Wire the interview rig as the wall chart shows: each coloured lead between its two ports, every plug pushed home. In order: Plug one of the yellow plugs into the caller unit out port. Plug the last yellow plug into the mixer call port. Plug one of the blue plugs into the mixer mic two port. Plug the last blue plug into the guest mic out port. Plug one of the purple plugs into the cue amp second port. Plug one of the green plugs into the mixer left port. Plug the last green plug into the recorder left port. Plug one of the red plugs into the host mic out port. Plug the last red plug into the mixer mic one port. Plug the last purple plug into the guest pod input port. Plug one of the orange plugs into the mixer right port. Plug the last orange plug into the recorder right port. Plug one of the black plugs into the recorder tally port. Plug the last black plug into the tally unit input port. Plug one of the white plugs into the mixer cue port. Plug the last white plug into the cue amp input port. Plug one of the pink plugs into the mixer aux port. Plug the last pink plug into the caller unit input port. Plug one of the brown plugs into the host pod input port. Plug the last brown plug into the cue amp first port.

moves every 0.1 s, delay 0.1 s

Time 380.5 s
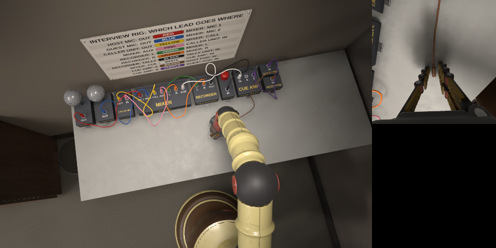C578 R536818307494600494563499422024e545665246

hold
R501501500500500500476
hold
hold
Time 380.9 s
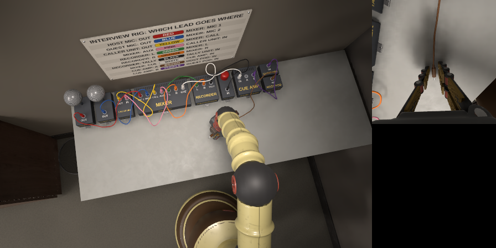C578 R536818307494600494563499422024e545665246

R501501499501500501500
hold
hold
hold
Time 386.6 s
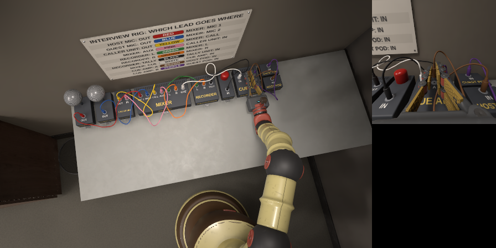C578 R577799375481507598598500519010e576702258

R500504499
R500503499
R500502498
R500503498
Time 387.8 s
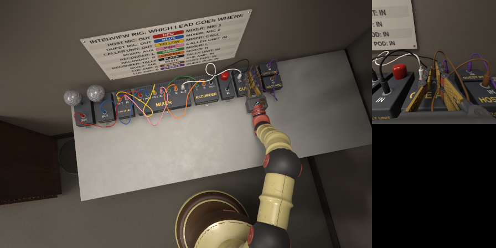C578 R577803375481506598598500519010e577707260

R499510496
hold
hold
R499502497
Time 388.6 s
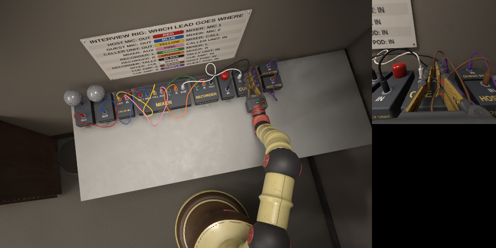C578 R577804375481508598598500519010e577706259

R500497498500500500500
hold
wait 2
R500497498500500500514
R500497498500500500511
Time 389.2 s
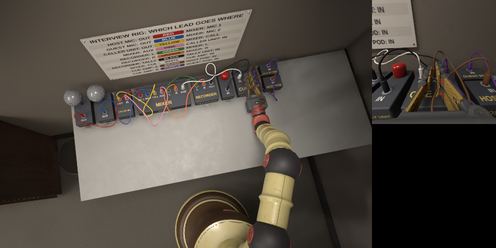C578 R577804375481508598598500519010e577706259

hold
hold
hold
hold
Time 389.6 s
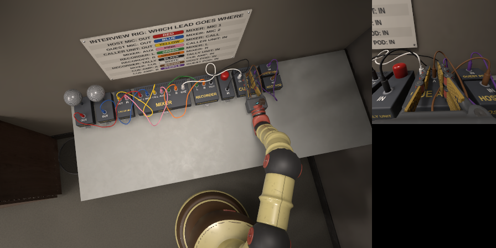C578 R577804375481508598598500519024e577706259

hold
hold
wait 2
R502495484
R504491469
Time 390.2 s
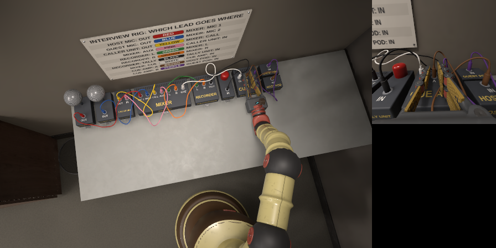C578 R577804375481508598598500519021e577706259

R507482460
R509474458500499500540
R509467458500499500540
R509464460500500500540
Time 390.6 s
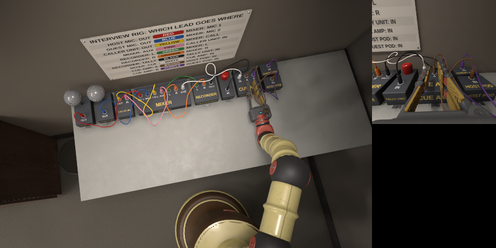C578 R580797360481509598598500519021e579696252

R507461464501500500540
R505458467501499500540
R505457470501499501540
R504457472500499501536
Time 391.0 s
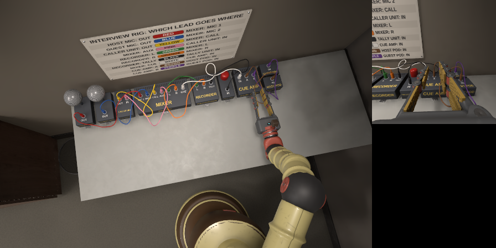C578 R584779342481508598598500519038e580676235

R504462476
R503467480
R502474484
R502480489
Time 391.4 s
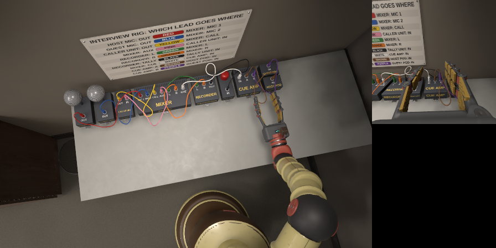C578 R586766334481509598598501519069e578666225

R501489494
hold
R500498499
hold
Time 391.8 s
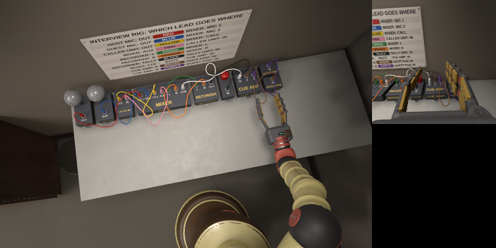C578 R586761331481509598598501519070e577662221

hold
hold
R499498498
hold
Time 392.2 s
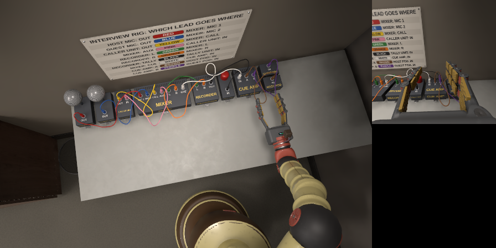C578 R586761331480508598598501520070e577662221

hold
R500498499
hold
hold
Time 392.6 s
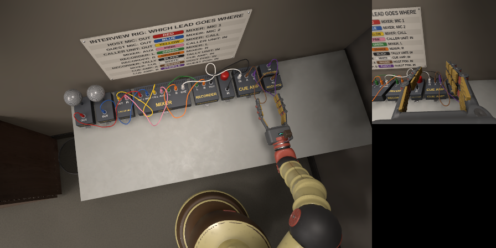C578 R586761331480508598598501520070e577662221

done
